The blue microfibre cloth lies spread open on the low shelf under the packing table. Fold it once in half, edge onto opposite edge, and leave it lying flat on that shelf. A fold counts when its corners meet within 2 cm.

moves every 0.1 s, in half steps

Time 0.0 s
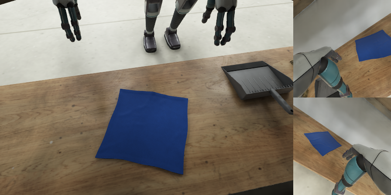C556 R431588395500600500516500401119t521487652i530630654m506630655e383510524 L563588385500600500484500599119t521514652i530370654m506370654e589572515

hold
R501500492500502500500t500503501i500497501m500496500 L496500491500502500500t500497501i500503501m500504500e515500487
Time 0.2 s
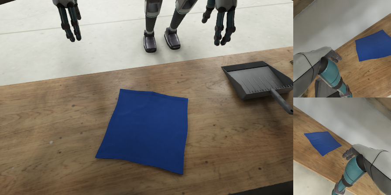C556 R431588395500600500516500401119t521487652i530629654m506630655e383510524 L563588385500600500484500599119t521513652i530370654m506370654e589572515

R507500478500504500500t500507501i500493501m500493500 L492500479500504500500t500493501i500507501m500507500e540498467
R513502459500506500500t500510501i500490501m500490500 L487502458500506500500t500490501i500510501m500510500e562496439
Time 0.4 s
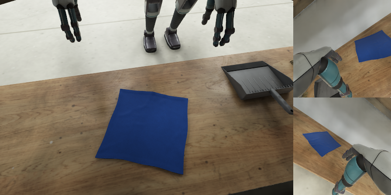C556 R432588392500600500514500401112t521492653i530623655m506625654e383511523 L562588382500600500486500599112t522508653i530377655m506375654e593572512

R518502441500510500500t500511500i500490500m500490500 L479502439500510500500t500489500i500510500m500511500e577490414
R519502423500514500500t500510500i500491500m500489500 L472502422500514500500t500490500i500509500m500511500e587480390
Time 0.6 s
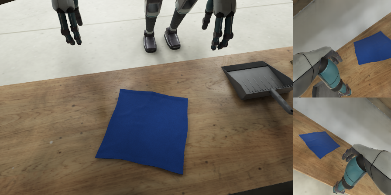C556 R434588386500600500510500400098t522499653i530617655m506618654e385515517 L559588375501600500490500600098t522501653i530383655m506382654e600571503

R522500409500516500500t500510500i500490500m500489500 L470502409501516502500t500490500i500510500m500511500e593466374
R526502404500516500500t500510500i500490500m500489500 L471504403500516503500t500490500i500510500m500510500e583456371
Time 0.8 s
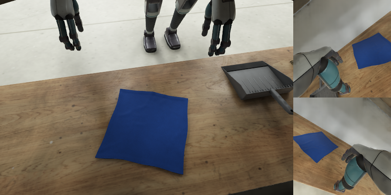C556 R436588376500600501504501400085t522505653i530611655m506611654e387521509 L556589365501600500496500600085t522495653i530389655m506389654e609568490

R528502404498516501500t500511500i500490500m500489500 L471502403500516503500t500489500i500510500m500511500e545460386
R527504406498516501500t500511500i500490500m500489500 L468500405500518503500t500489500i500510500m500511500e528460393
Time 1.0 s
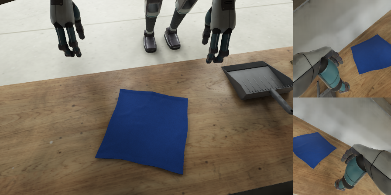C556 R439589366500600501498501400072t521512653i530604655m506604655e391528500 L553589356501600500501500600072t522488653i530396655m506396654e615563478

R524506405497516500500t500511500i500489500m500489500 L466498402500518503500t500489500i500511500m500511500e517456395
R523504403497516500500t500509500i500491500m500495500 L468500398500518503500t500490500i500509500m500505500e520446393
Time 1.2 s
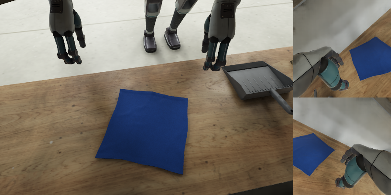C556 R441590356500600501492501400058t521518653i530597655m506597655e397534491 L550589346502600501508499600058t522482653i530403655m506403655e616559466

R522502406498516501500t500502500i500496500m500495500 L466500399500516503500t500498500i500504500m500505500e507444398
R520498413498516501500t500502500i500497500m500497500 L469500407498516504500t500498500i500503500e492454415
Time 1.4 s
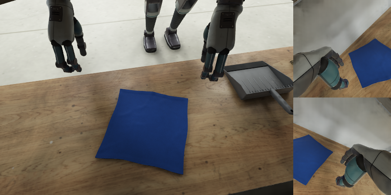C556 R444590347500600501486501401054t522520653i530595655m506595655e402538482 L546589335502600501513499599054t522480653i530405655m506405654e617553455

R518500424497514500500t500499500m500499500 L469500421498514504500t500499500i500504500m500501500e477466436
R516500442497510500500t500509499i500492499m500498499 L475500440500510503500t501487498i500510498m500504499
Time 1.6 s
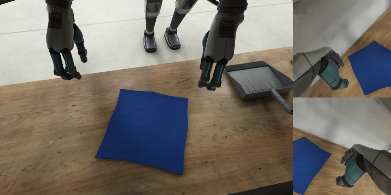C556 R445589339500600500482500402052t522521653i530593655m506594654e408541474 L543590328501600501518499598051t522478653i530408655m506406654e615549448

R511502460498508501500t500501500i500500499m500499500 L482498457498508501500t500498500i500500499m500501500
R507500478t500503500i500499500m500498500 L490500475i500497500
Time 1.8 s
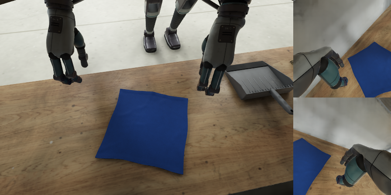C556 R446590335500600500479500402047t522524653i530591654m506593654e411543470 L542590324501600501520499598044t522473653i530410654m506408654e612547444

R501500492t500498500i500504500m500500501
Rt500499500
